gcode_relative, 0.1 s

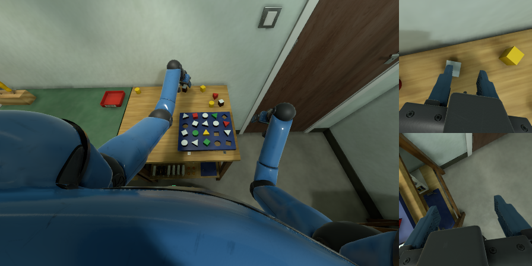R 586 -215 880, 43 0 -90, 0 -100 0, 94. L 793 295 856, 49 -6 -87, -11 -99 1, 43. Base. Camera 95 17 1486, 48 13 -87, 25 -97 0

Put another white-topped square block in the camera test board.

T2 G91 G1 X5.5 Y6.9 Z-2.1 A0.1 B-0.3 C-0.2 S43.0
